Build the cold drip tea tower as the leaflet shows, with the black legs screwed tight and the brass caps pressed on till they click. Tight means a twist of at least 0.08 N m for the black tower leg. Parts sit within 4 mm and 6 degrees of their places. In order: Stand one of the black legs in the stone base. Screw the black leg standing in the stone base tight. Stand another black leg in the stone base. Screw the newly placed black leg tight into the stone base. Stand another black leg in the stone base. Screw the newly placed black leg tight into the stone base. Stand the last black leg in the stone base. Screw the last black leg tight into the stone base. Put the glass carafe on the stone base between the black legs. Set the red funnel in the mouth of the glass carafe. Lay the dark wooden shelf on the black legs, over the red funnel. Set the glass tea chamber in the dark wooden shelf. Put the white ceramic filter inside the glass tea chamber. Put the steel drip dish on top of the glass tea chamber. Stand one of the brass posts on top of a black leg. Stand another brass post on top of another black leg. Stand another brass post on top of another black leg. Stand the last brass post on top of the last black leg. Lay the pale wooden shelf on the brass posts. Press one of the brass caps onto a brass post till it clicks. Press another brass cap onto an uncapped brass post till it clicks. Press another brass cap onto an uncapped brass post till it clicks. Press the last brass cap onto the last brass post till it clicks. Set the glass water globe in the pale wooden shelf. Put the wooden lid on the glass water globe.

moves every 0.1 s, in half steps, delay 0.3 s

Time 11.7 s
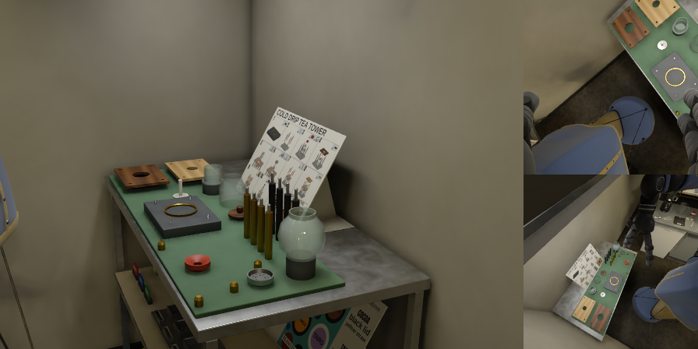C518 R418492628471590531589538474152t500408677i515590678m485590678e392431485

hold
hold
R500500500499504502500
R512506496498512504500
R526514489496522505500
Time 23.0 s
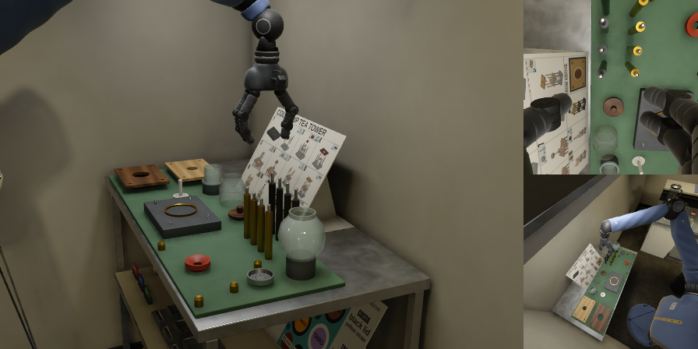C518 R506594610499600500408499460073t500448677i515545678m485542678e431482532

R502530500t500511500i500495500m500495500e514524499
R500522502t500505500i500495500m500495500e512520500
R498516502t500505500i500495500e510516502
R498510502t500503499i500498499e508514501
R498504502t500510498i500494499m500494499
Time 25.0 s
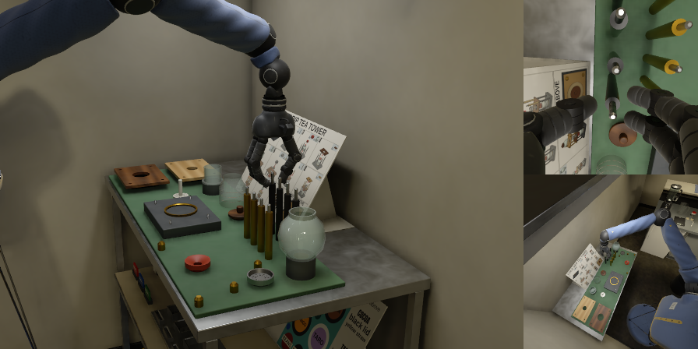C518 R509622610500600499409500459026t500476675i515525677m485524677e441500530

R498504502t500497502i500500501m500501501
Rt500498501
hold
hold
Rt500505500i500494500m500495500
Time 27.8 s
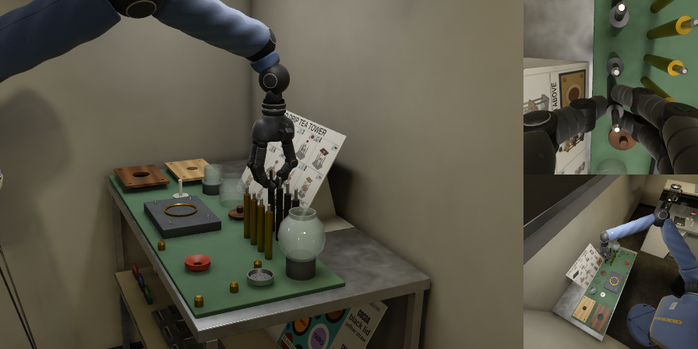C518 R509621610500600500409500460003t500486676i515510678m485514678e441499530

R488428508m500488495e484466509
R474434520e484466511
R457444533500500500500e486474512
R446464541e492484511
R443482546e497492514
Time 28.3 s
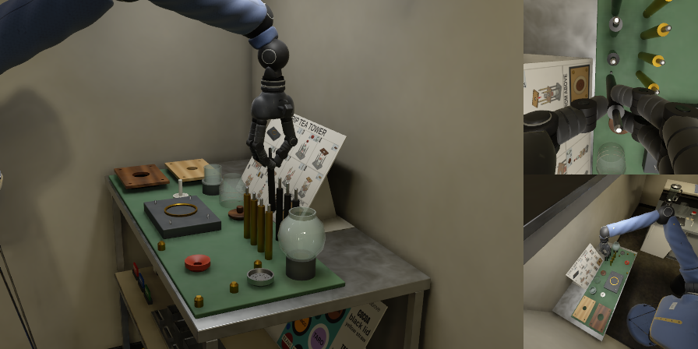C518 R508605611500600500409500459002t500487676i515509678m485514678e436490530

R440492548e501496514
R436498547e501500514
R434496549e501500514
R436498549e503500517
R436496549e505500519
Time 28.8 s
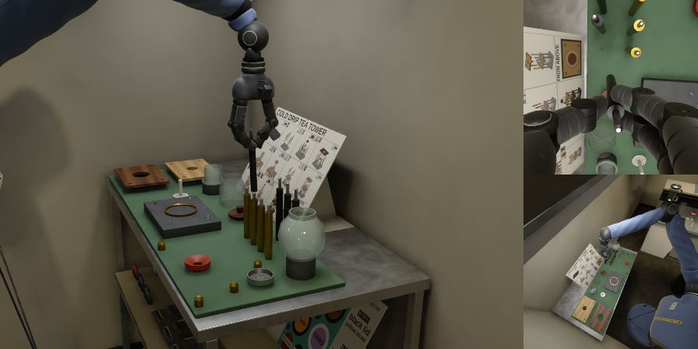C518 R493599622501600500409500459002t500487676i515509678m485514678e434486533

R436498547e505500519
R436496547502500502500e503500519
R436494547
R436494549
R436498549
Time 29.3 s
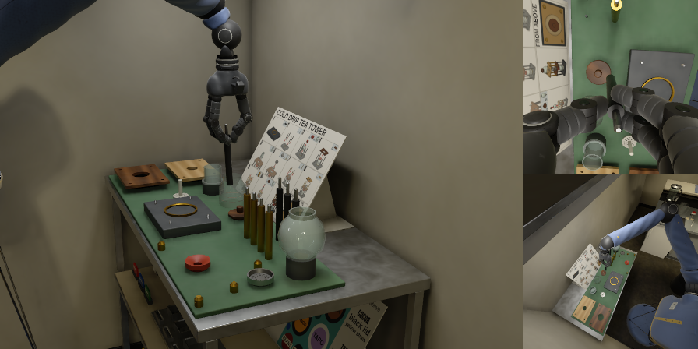C518 R477599635501600500409501460002t500487676i515509678m485514678e434484538

R438500548
R439504546
R444514540e505506529
R453526534
R467534524
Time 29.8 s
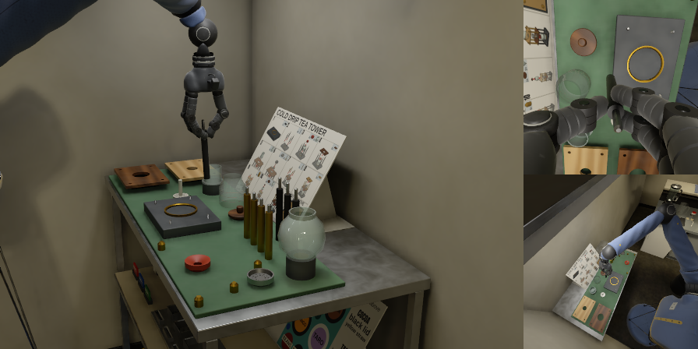C518 R460599648500600500409500460002t500487676i515509678m485514678e434484546

R479538516
R488534510
R493530505
R496520501
R498512502
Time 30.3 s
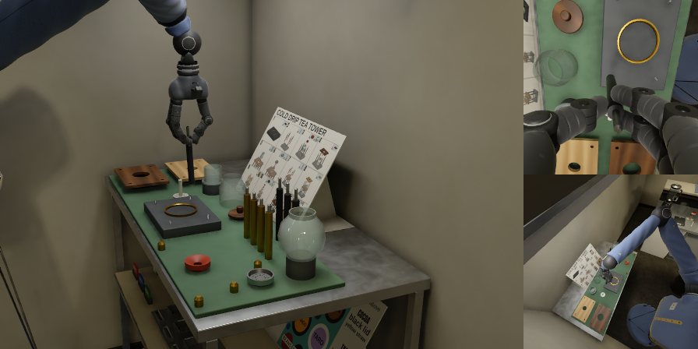C518 R451608655500600500409500459002t500487676i515509678m485514678e437489551

R498506502
hold
hold
hold
R498498502
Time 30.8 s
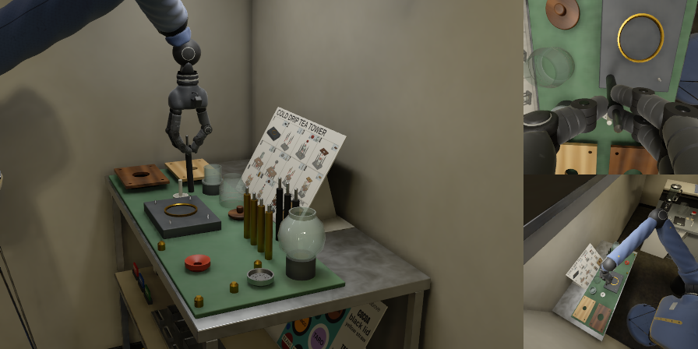C518 R451612655500600500409500459002t500487676i515509678m485514678e439491552

R500500502499500504500
R500504502499500506500m500487494
R502504502499500506500
R502502502
R500500502
R498500502
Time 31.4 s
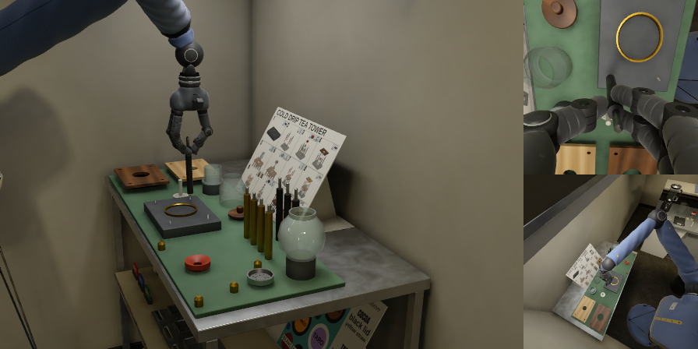C518 R451614655496600500409496460002t500487676i515509678m485514678e439492552

R496500501i500494498
R496502501
hold
R498500502
R498500502
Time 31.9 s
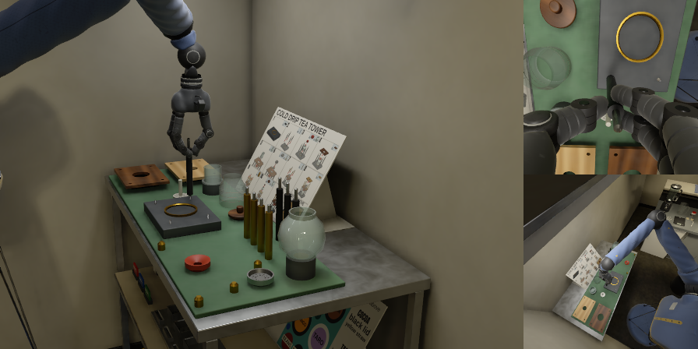C518 R451615655496600500409496459002t500487676i515509678m485514678e440493553

R498502502
R498502502
R498496502
hold
R498498502
hold
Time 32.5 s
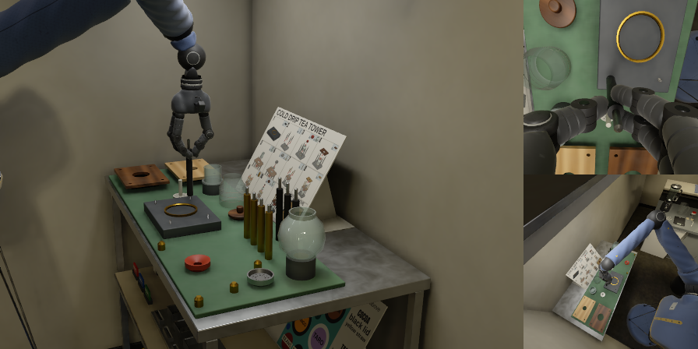C518 R451615655496600500409496459002t500487676i515509678m485514678e440494553

hold
hold
R498496502
R498494502t500518491i500490495m500482492
R498492500t500519490i500489495m500481492
R498494498t500520490i500488495
R498496498m500480492
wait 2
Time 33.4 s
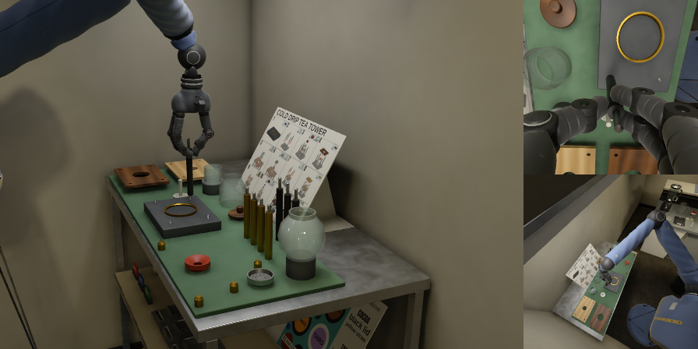C518 R452614655496600500409496459001t500488676i515509677m485514678e440493552

hold
hold
R494496501
R492496501
hold
R496498499
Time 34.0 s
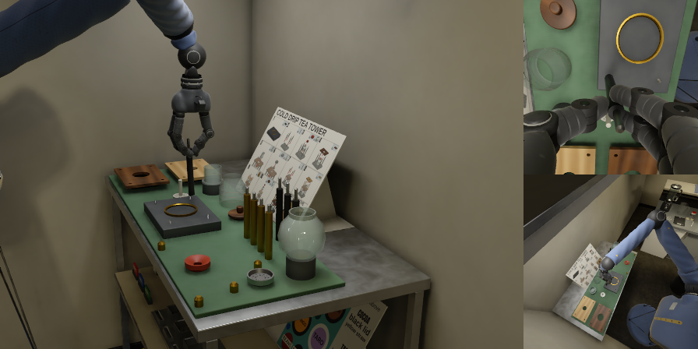C518 R452614655496600500409496459001t500488676i515508677m485514678e440493552

R498500500
hold
R498500502
hold
R498500502t500519491i500490496m500479491
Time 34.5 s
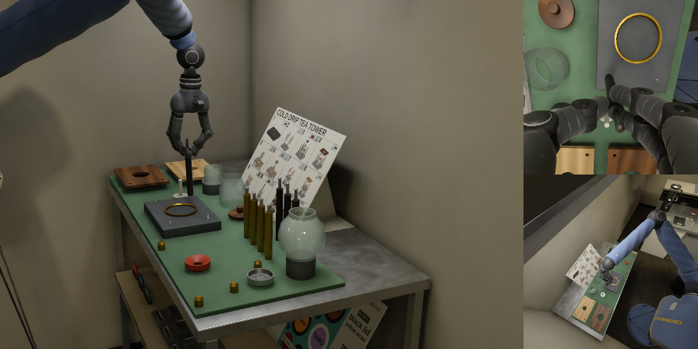C518 R451615654496600500409496459001t500488676i515508677m485514678e440493552

R498500502
R496502501
hold
R498496502
hold
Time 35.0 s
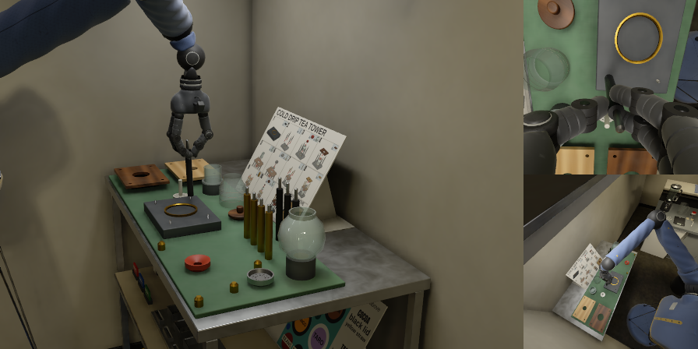C518 R451615654496600500409496459001t500488676i515508677m485514678e440494552

hold
R498498502
hold
hold
hold
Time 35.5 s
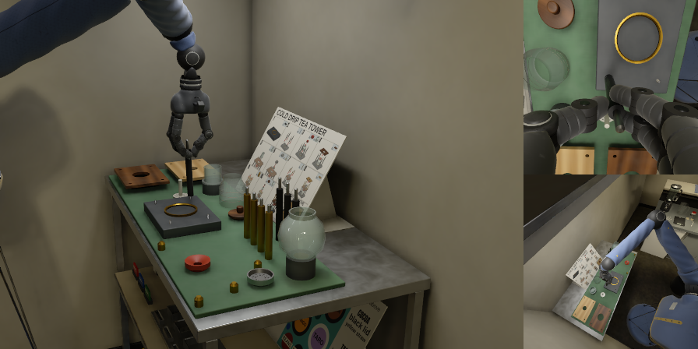C518 R451615655496600500409496459001t500488676i515508677m485514678e440494552

R498500502
hold
R496502501i500491496m500479490
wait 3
R498498502
hold
R497498504
R498496500
hold
R498498500
R498500502
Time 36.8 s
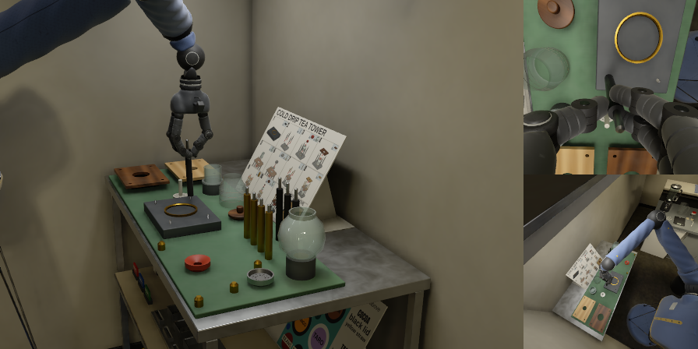C518 R451615655496600500409496459001t500488676i515508677m485514678e440494552

R498502502
hold
R496502501
R496500501
R496498499
R496498501
R495496503
R495496505
hold
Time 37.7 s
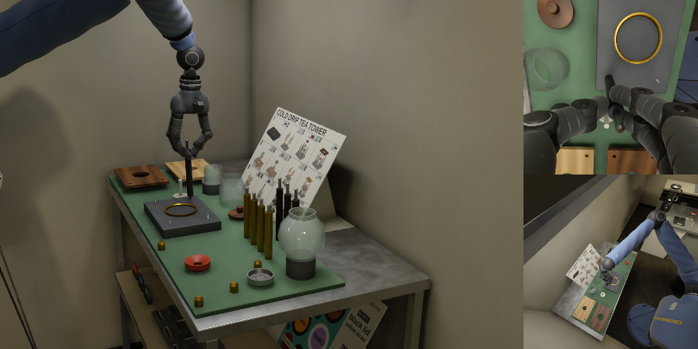C518 R451615654496600500409496459001t500488676i515508677m485514678e440494552

R498500502
R498502502
R498502502
R498502500
hold
R501500504
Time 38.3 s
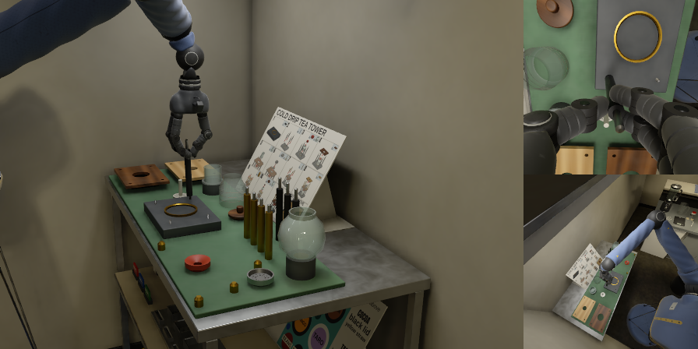C518 R450615655496600500409496459001t500488676i515508677m485514678e440494552

R501498504
hold
R498496500
hold
R498500502
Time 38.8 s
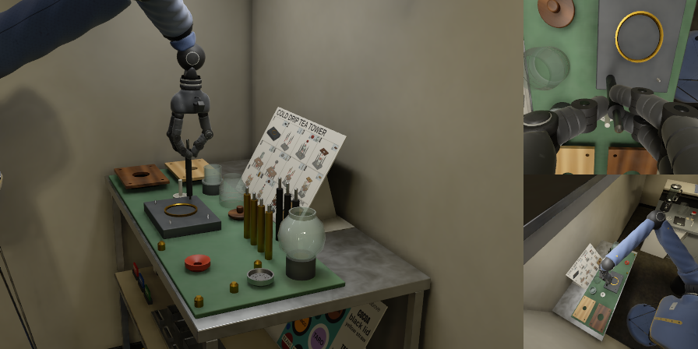C518 R451615655496600500409496459001t500488676i515508677m485514678e440494552

R498502502
R498502502
R496500501
R496502501
R498502502i500492497m500478490
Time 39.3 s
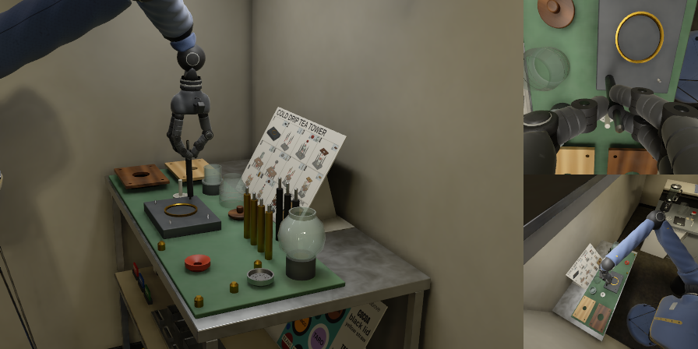C518 R451616655496600500409496459001t500488676i515508677m485514678e441495552

R498502502
R498502502
hold
R496502501
R496502499
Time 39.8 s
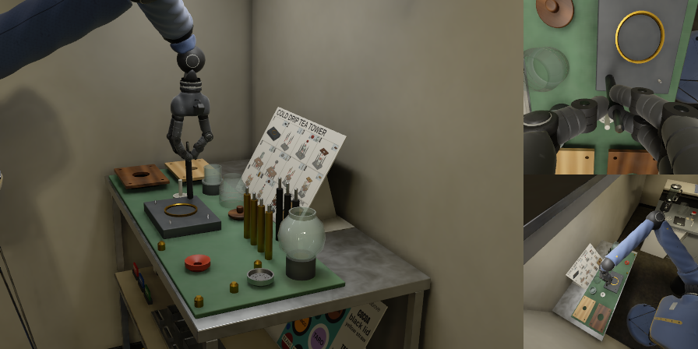C518 R451617655496600500409496459001t500487676i515508677m485514678e441495552

R496504499498500502500
hold
R498502502
hold
hold
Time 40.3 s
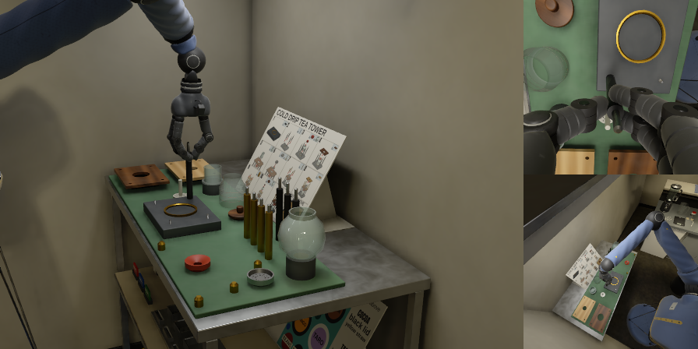C518 R451617655495600499409495460001t500487676i515507677m485514678e441496553

hold
R498498502
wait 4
Rt500516492i500494498m500481491
Rt500507497i500498499m500492497
Rt500499500i500501500m500501500
Rt500498500i500502500m500502500
Rt500497500i500503500m500503500
Rt500496500i500505500m500503500
Rt500492500i500514501m500507500
Rt500494500i500515501m500508500
Ri500513500m500505499
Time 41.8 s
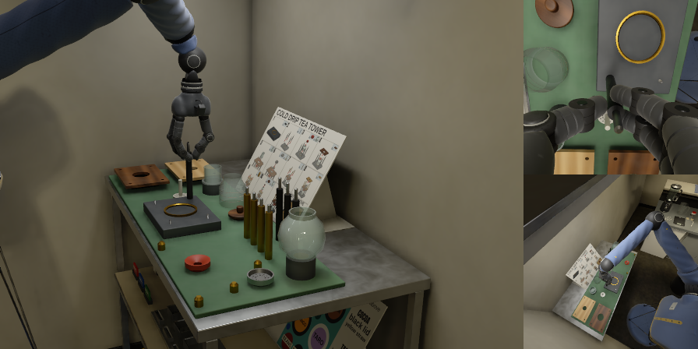C518 R451617655495600499409495460006t500484676i515509677m485517678e441496554

Ri500504500m500499500
Ri500499500
R496498501500500498500
R494498501501500494500
R492498501501500492500
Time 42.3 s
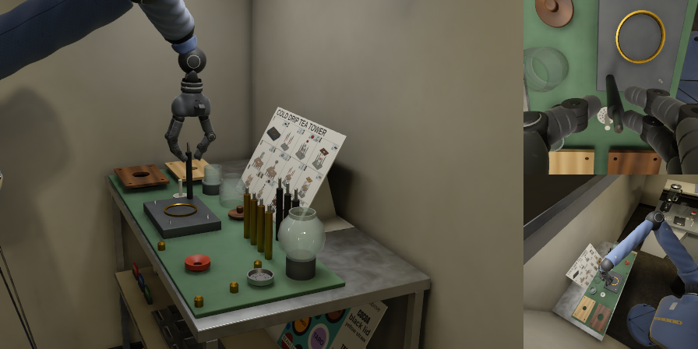C518 R451617655495600499409495460023t500478676i515524678m485523678e441496554

R492498501501500494500
hold
R498498502500500498500
hold
hold
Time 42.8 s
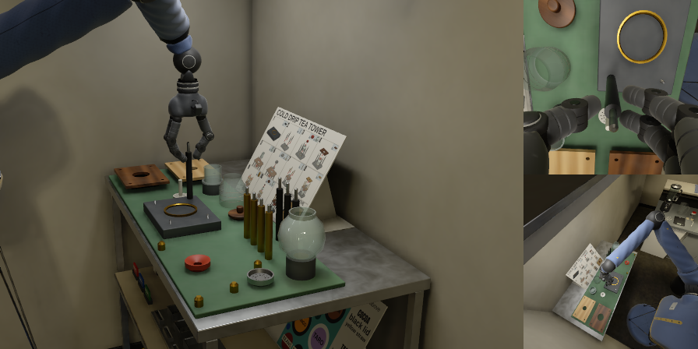C518 R450617655500600500409500460021t500478676i515522678m485521678e441495553

Rt500502500i500498500m500497500
Rt500504500i500496500m500495500
Ri500496500m500495500
Rt500504500i500496500m500495500
Rt500504500i500496500m500495500
Rt500504500i500496500m500495500
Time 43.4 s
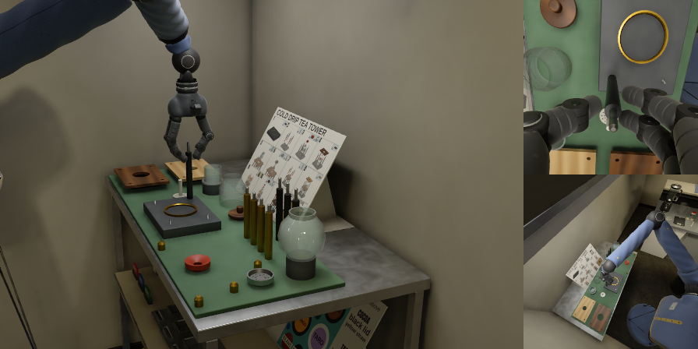C518 R450617655500600500409500460016t500480676i515520678m485518678e441495553

Rt500499500i500496500m500495500
Ri500496500m500499500
Ri500495500
Ri500495500
Rt500501500i500499500m500497499
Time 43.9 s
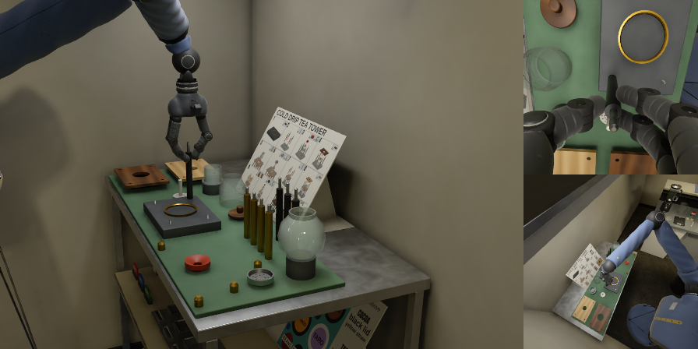C518 R450617655500600500409500460009t500482677i515514678m485513679e441495553

Rt500504498i500498498m500495498
Rt500507497i500496497m500493497
Rt500505498i500497498m500495498
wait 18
R498496502500506500500
R498496502500518500500
R498498502500526500500
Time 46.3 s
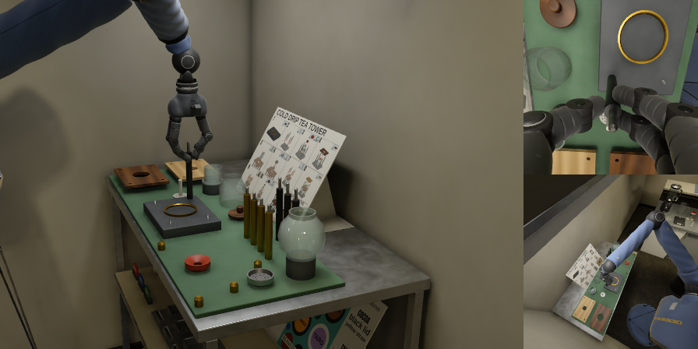C518 R450618655500600500409500460006t500483676i515511677m485512678e441495553

R498496502500530500500
R498496502500532500500
R498498502500532500500
R498496502500530500500
R498496502500530500500
